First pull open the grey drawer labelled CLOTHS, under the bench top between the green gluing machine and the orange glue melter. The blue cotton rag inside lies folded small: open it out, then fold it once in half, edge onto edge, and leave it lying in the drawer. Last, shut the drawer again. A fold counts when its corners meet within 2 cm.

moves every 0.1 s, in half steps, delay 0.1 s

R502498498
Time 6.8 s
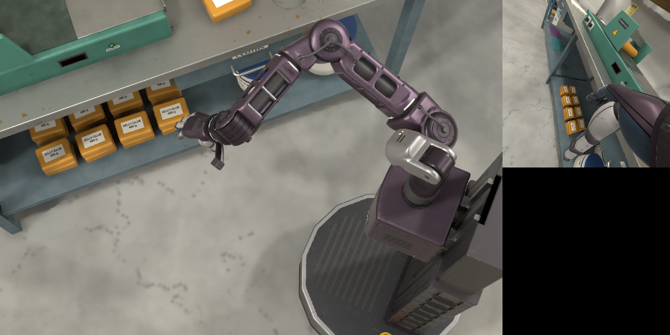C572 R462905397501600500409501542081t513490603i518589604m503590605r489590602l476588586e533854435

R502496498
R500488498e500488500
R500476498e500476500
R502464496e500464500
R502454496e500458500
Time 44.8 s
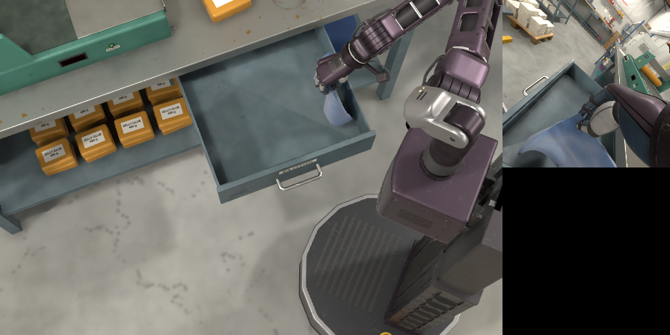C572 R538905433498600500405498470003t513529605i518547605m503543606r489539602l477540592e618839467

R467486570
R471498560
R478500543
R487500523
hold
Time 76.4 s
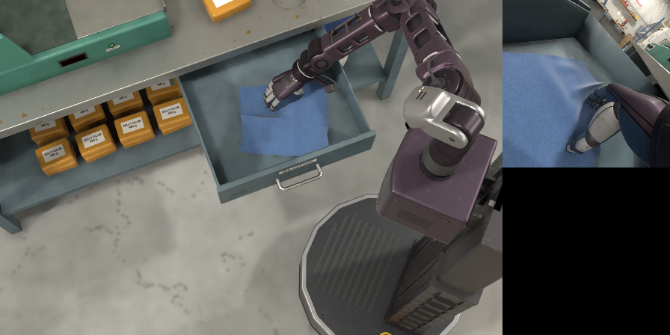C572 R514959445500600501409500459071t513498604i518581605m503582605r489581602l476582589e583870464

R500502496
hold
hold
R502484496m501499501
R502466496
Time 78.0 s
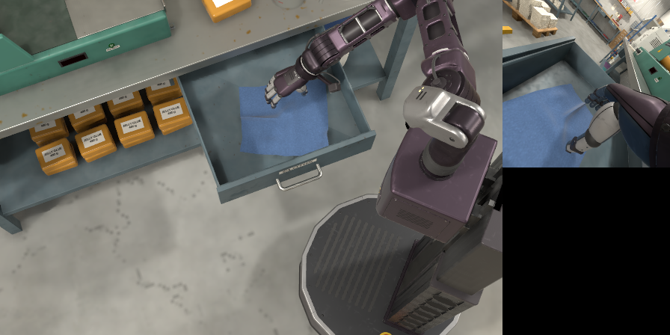C572 R515934437501600501406501466071t513498604i518581605m503581605r489581602l476582589e592861468

R494502496500518500500i500487500l501492503
R492502494500528500500t500512500i500488500m500488500r500489500l500491502
R490502495500536500500t500509500m500495500l500494501
R488502495500540500500t500504500i500496500m500495500r500495500l500496500
R486502495500542500500t500503500i500497500m500496500l500496500
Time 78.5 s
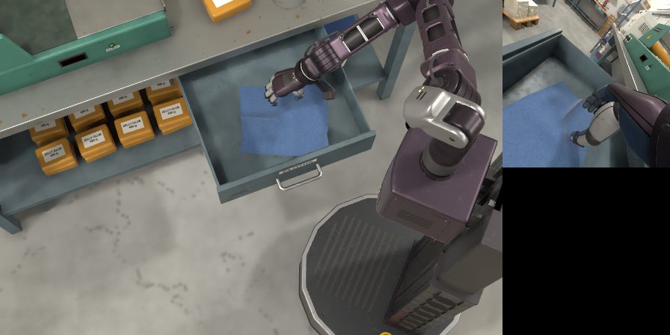C572 R513934436501600500402501483045t513511605i517567605m503568605r490569602l477572592e592864467

R486502493500542500500t500502500m500498500l500495500
R486502493500540500500t500513498i500493499m500496499
R486502493500540500500t500504500i500498500m500498500r500499500
R486502495502540500500t500499500i500501500m500499500
R488504495502540500500m500501500
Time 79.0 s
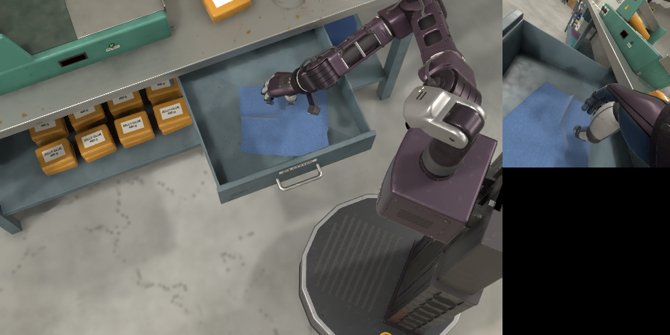C572 R510935435501600499402501522030t513520604i517561605m503563605r490565602l477566592e590872463

R488504495500540500500i500502500
R488504495500540500500
R488504495500540500500
R488504495502540500500
R486506493502540500500e467524478
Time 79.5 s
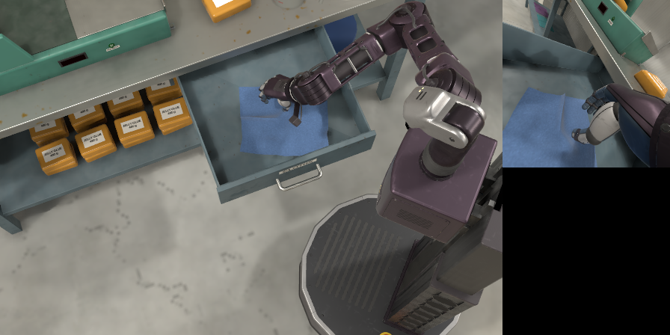C572 R507936434501600499414502551036t513515604i518564605m503564605r490565602l477566592e585880458

R486508491500534500500e454496494
R488510493500528500500e429448520
R492510496500526500500e407414531
R492514500500532500500e395406519
R490518498500538498500e390418495
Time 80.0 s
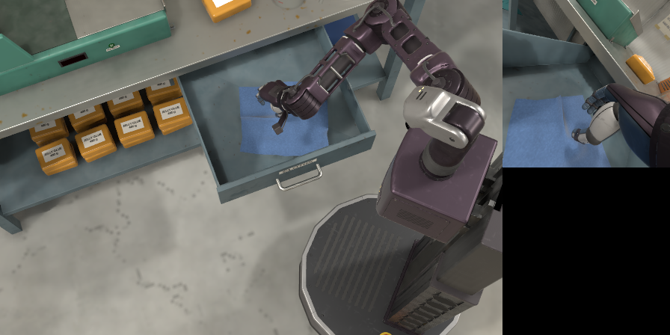C572 R504938433500600499432501573037t513515604i518564605m503564605r490565602l477566592e570875458

R488522501502542498500e399440477
R486524501502542498500e416462468
R486526501500540498500e434484463
R486528499500540500500e446494463
R486528497500540500500e454506460
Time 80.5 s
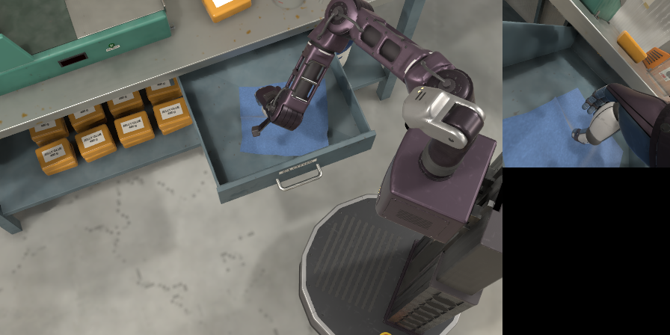C572 R500945433500600499464501593037t513515604i517564605m503564605r490565602l477566592e548862453

R488530495500540500500e462514460
R492540494500532500500e474526463
R496548494500522500500e482536465
R498544496500512500500
R500532498500508500500
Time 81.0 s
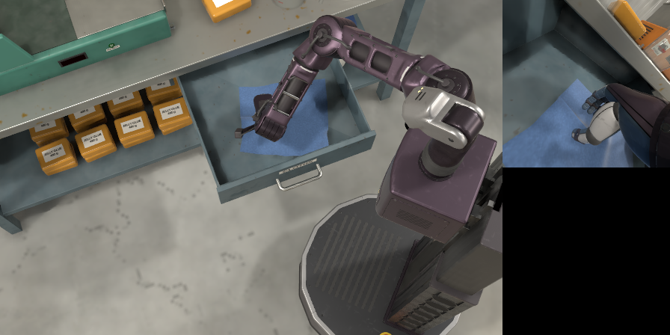C572 R498955433500600499491501600037t513515604i518564605m503564605r490565602l477566592e539866443

R500518498
hold
hold
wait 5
Rt500489500i500511500m500511500r500511500l500510499
R502500500t500477500i500522500m500521501r500520501l500517496
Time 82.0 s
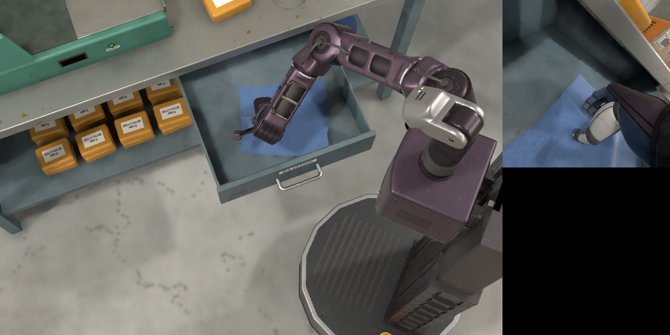C572 R498958433500600499493501600037t513515604i518564605m503564605r490565602l477566592e539870441

Ri500519500m500521500r500519500l500517495
R502502498t500486499m500514500r500514499
R500502498i500505499m500507499
R500502498l500501500
R500502498
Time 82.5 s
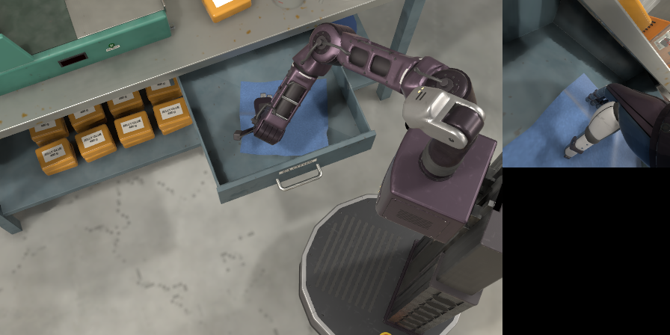C572 R498959433500600499493501600081t513492604i518585605m503587605r489587602l477584587e539870441

hold
R500502498l500501499
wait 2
Rm500500501
hold
Rm500499501
R500502502500498500500
R498502510500494500500
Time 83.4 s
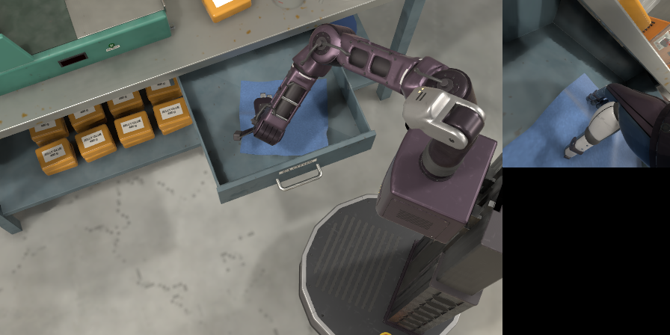C572 R498959433500600499493501600081t513492604i518588605m503588605r489588602l477584588e539870441

R499502516498492500500
R499502520498490500500
R499502518498492500500
hold
R500502502500498500500
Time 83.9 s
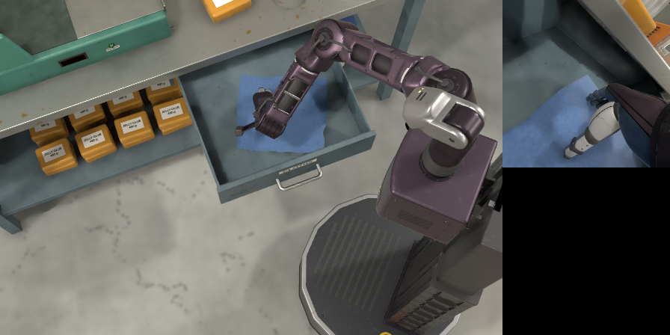C572 R497959437500600499486501599081t513492604i518588605m503587605r489588602l477584588e540869443

hold
hold
R500486498m501500500
R502468500
R512448497498502500500
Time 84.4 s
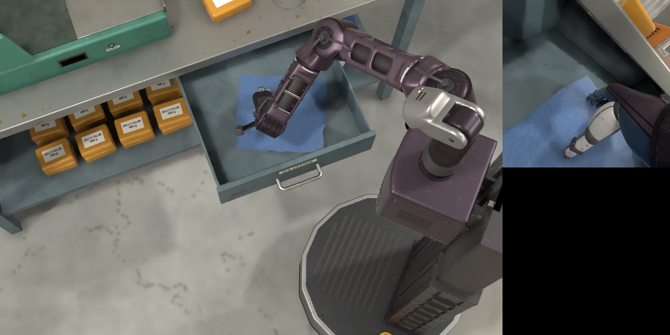C572 R497958437500600500486500599081t513492604i518588605m503587606r489588602l477584588e541869443

R526438495e506448532
R544434490500506500500m499500500e497432528
R557442487500508498500e491426520
R555454487500508498500e491436512
R542468492500506498500e492452506
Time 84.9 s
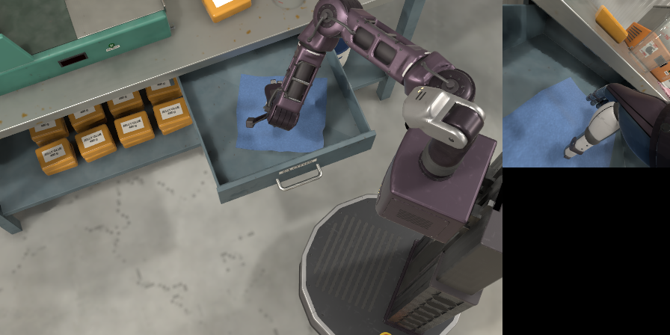C572 R507943436499600499490501599081t513492604i518588605m503587606r489588602l477584588e541855450

R522482495500504498500
hold
hold
R500500498
hold
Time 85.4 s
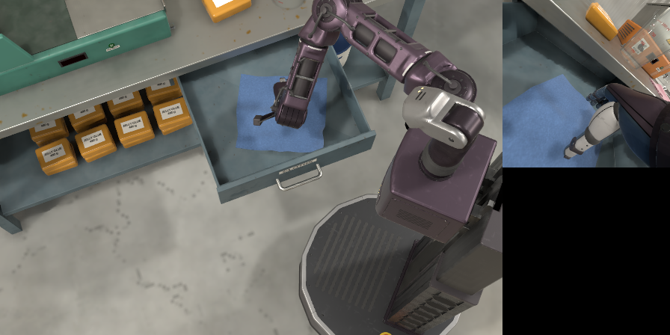C572 R511940435500600498492502600081t513492604i518588605m503587606r489588602l477584588e540849451

hold
R502514508500504500500t500507501i500495501m500495500r500494500l500494503
R503532520500510500500t500514501i500488501m500489500r500488500l500490504
R506552536500516500500t500513500i500488500m500489499r500488500l500492503
R508562542500518500500t500510500i500490500m500489500r500489500
R507560530500514500500t500501500i500500499m500499500r500495500e506538492
R503552514t500516499i500492500m500493500r500497500l500499500
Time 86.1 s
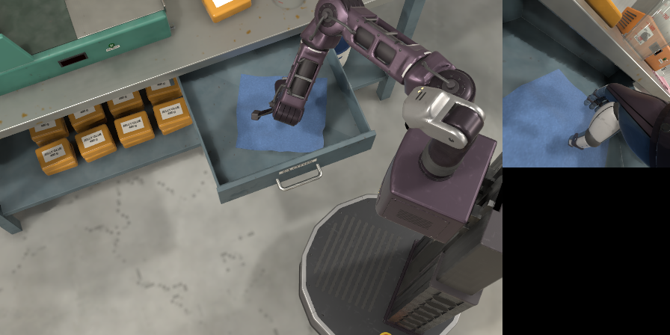C572 R511949441500600498502502600057t513506605i518575605m503575605r489575602l477574592e542856451

R500538502t500505500i500499500m500499500r500499500
R500524498t501516498i500492500m500495499
R502510498t500493500i500501500m501500500e506516498
R502504498m501500500
Rm500501500
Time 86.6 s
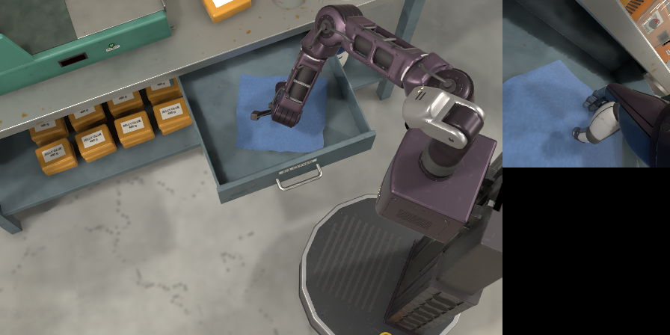C572 R512958443500600498504502600039t513518604i517569605m503570605r490572602l477573592e542862448

Ri500501500
hold
R500500500
R500502506
R500504508
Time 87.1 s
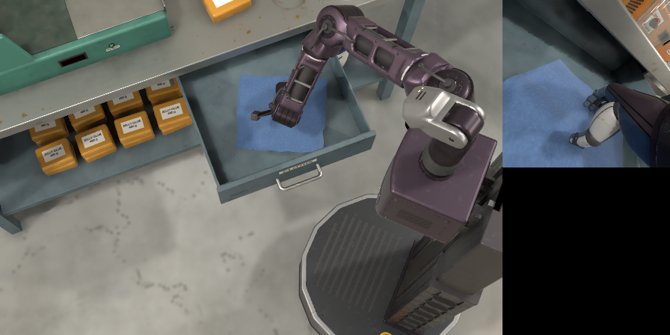C572 R512958443500600498504502600051t513508605i518571605m503571605r490572602l477573592e543863448

R502504504
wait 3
Ri500501500
hold
hold
Rt500504500i500495500m500495501r500495500l500495500
hold
Rr500495500l500495500
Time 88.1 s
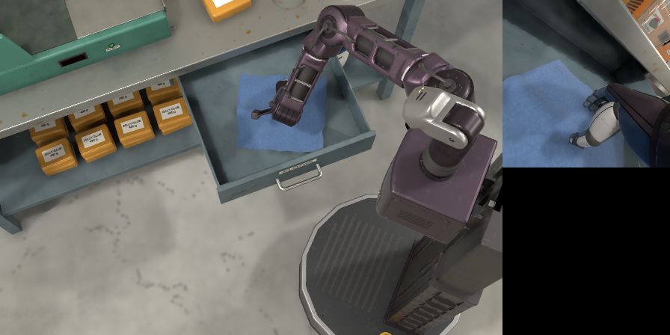C572 R512959445500600499504501600050t513508605i518570605m503571605r490571602l477572592e543863449

Rt500504500i500495500m500495500r500495500l500496500
Rt500504500i500495500m500495500r500495500l500495500
Rt500504500i500495500m500495500r500495500
Rt500504500i500495500m500495500r500495500l500496500
Rt500505500i500495500m500495500r500495500l500495500
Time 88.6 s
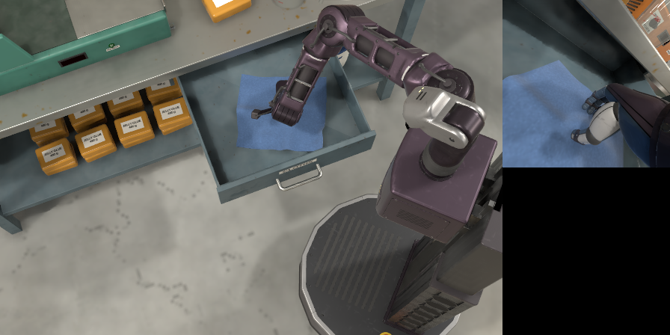C572 R512959445500600499505501600037t513514605i518563605m503563605r490563602l477564592e543863449

Rt500505500i500495500m500495500r500495500
Rt500505500i500495500m500495500r500495500l500495500
R500502496500500500500t500506500i500495500m500495500r500495500l500495500
Rt500506500i500495500m500495500r500495500l500495500
R500504498t500506500i500495500m500495500r500495500l500495500
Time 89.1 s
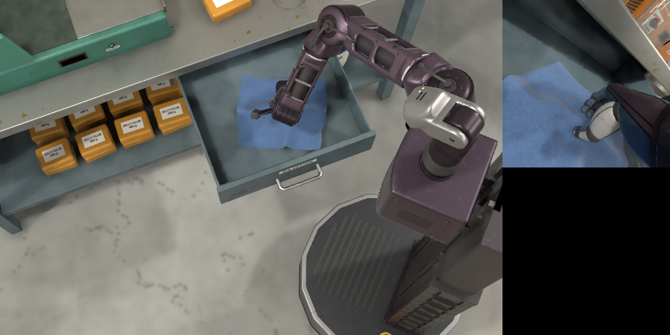C572 R512959445500600498505502600024t513520605i517556605m503556605r490555602l477557592e543863449

Rt500506500i500495500m500495500r500495500l500495500
Rt500506500i500495500m500495500r500495500l500495500
R502502498t500506499i500495500m500495500r500495500l500495500
Rt500507499i500495500m500495500r500495500l500495500
Rt500506500i500495500m500495500r500494500l500495500
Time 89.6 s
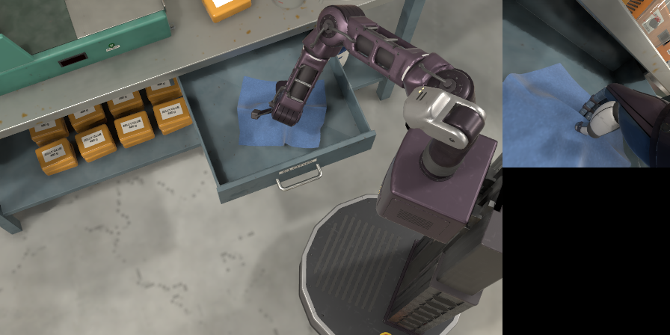C572 R512959444500600498505502600009t513527605i517549605m503548605r490548602l477550592e543863449

Rt500505500i500495500m500495500r500494500l500495500
Rt500507499i500494499m500494499r500494500l500495500
Rt500503499i500493499m500493499r500495500l500495500
Ri500493498m500499499l500496500
hold
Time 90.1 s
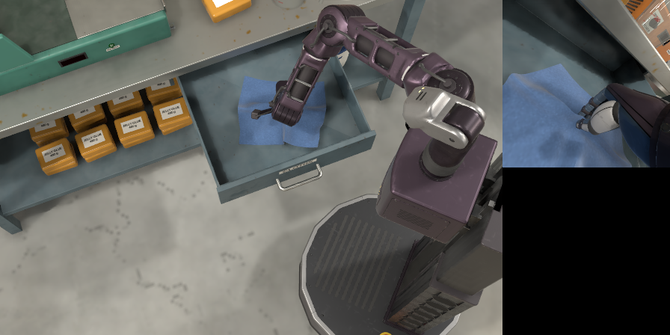C572 R512958444500600498505502600000t512530605i518543606m503542606r489540603l476542592e543863449

Rt501508498i500498499m500499499
Rt501513496i499496498m500497499
Rt502515495i499495498m500496499
hold
hold
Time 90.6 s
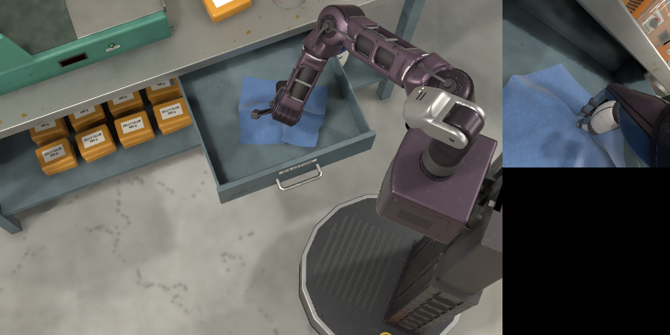C572 R512959444500600498505502600000t512532605i518543605m503542605r489538603l477540592e543863449

R499492486
R499482470
R498468450
R497458438e477480489
R497454432e461470476
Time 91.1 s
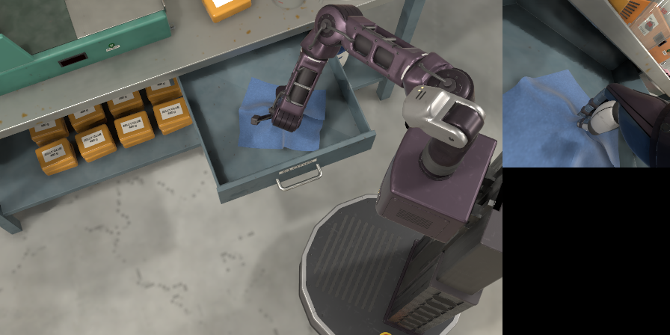C572 R512954438500600498505502600000t512532604i518543606m503542605r489538603l477540592e542862448

R497454438502500500500e450456468
R501454472e469452486
R502458510e497456510
R504476546e517470527
R505500566e528488531
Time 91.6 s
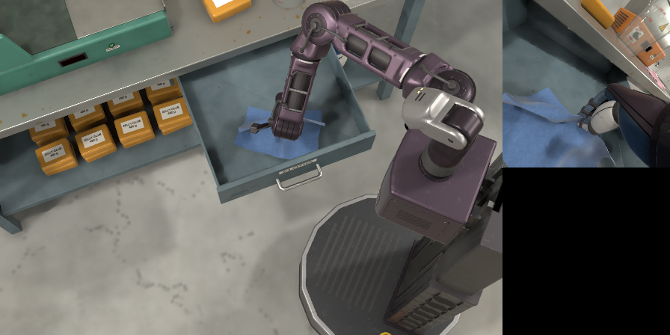C572 R511943431499600499505501600000t512532604i518543606m503542605r489538603l477540592e535852445

R506520574e529500529
R504528572e535514528
R503532568e546532530
R505534568e554542529
R505540566e549546522
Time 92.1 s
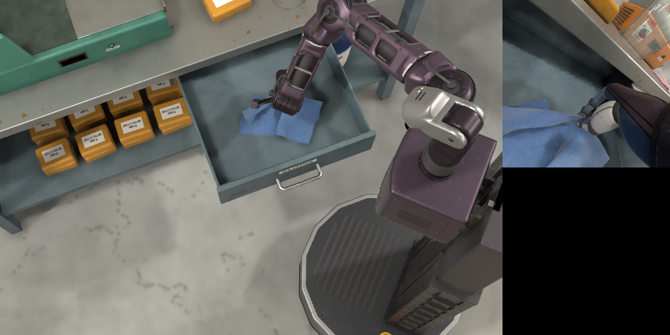C572 R512948448500600499505501600000t512532604i518543606m503542605r489538603l477540592e543853452

R505542562e539544512
R502536548e530538506
R500526534e522530503
R501514516e514518501
hold
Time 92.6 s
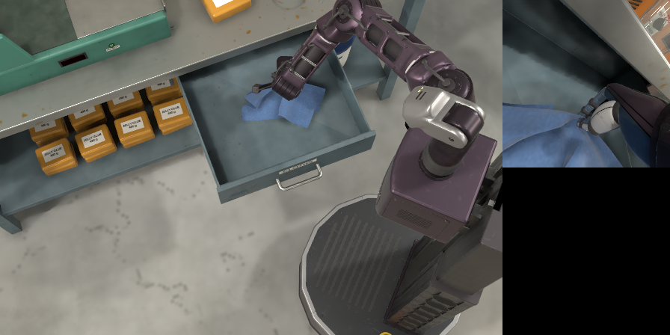C572 R512958462500600499505501600000t512532604i518543606m503542605r489538603l477540592e552863456

hold
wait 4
Rt502512496r500501500l500501500
Rt501504498i499500499m500503499r499507500l498506501
Rt501494500i500510500m500511500r499513501l498517501
Rt500488500i500515500m501515500r499518500l500519500
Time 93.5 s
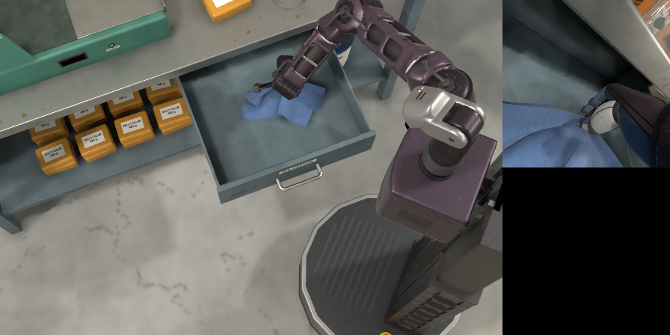C572 R513958462500600499505501600000t512533604i518544606m503544605r489541602l476543592e553864456

Rt500486500i500515499m501514500r500513500
Ri500509500r501507499
Rt500495500i500503500r501505499l501503499
hold
Rt500500501
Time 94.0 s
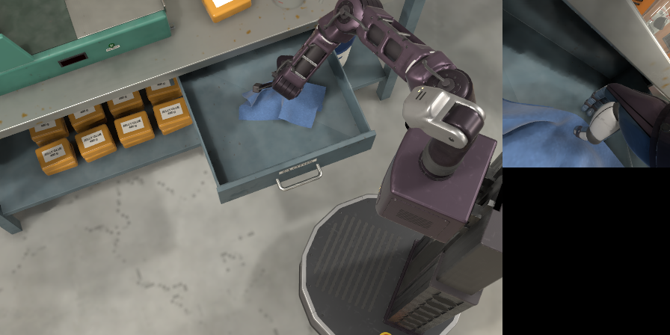C572 R513958462500600499505501600027t512519604i518559605m504559605r489558602l476560592e553864456

hold
hold
hold
R502478494500494500500
R501456488500488500500
R495446480500476500500
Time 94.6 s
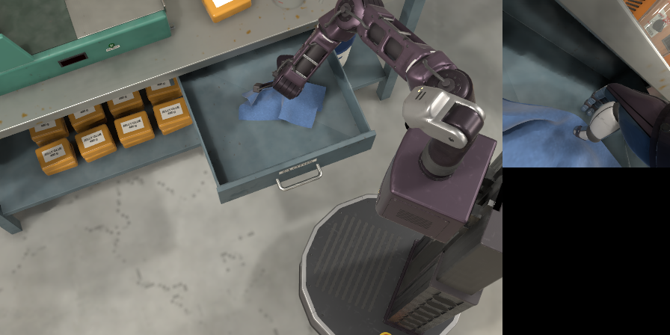C572 R513956462500600499502501600027t512520605i518559605m504559605r489559602l477561592e553863456

R487448473500468500500
R480458467500462500500
R476470465500458500500e494474504
R476476465500458500500
R476476465500458500500e504486506
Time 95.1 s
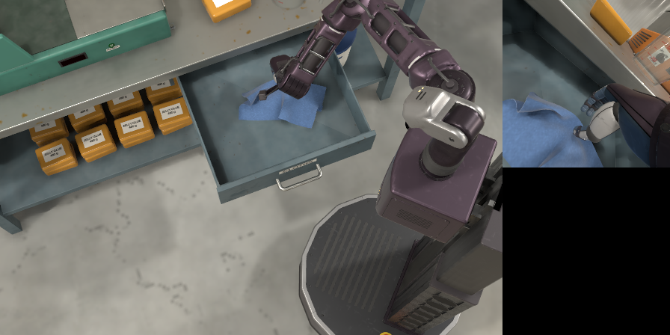C572 R509946456500600499476501597027t512520605i518559605m504559605r489559602l477561592e555855460

R476478465500458500500e512496507
R476480465500458500500e508496506
R476480465500458500500e510498505
R476480467500460500500e510498505
R481482473500468500500e510498505
